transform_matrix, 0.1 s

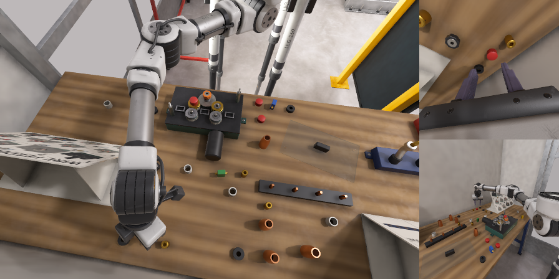R 927 -218 81, 28 -18 -94, 57 82 1, 47. Base. Camera 911 -53 609, -44 -7 -90, -16 99 0
matrix: -0.778 0.565 0.276 0.927 0.536 0.825 -0.180 -0.218 -0.329 0.007 -0.944 0.081; gripper: 0.047
base: 0.000 0.000 0.000

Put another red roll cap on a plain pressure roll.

matrix: -0.808 0.506 0.301 0.944 0.480 0.862 -0.162 -0.220 -0.342 0.014 -0.940 0.080
